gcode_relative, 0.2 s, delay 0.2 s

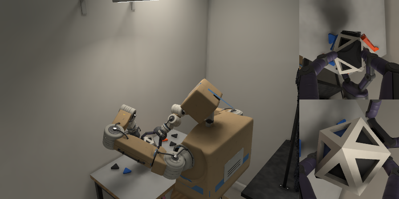R 447 32 165, 47 60 -65, 61 32 73, 87, tips 0 -52 145, 0 52 146. L 449 89 213, 13 -44 -89, 87 -39 32, 43, tips 0 29 146, 0 -30 146. Base. Camera -529 935 1020, 67 -64 -38, -71 -70 -5

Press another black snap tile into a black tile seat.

T1 G91 G1 X0.0 Y0.0 Z0.0 A0.0 B0.0 C0.0 S72.0
T2 G91 G1 X-0.9 Y-4.3 Z-3.3 A0.0 B0.0 C0.0 S28.1
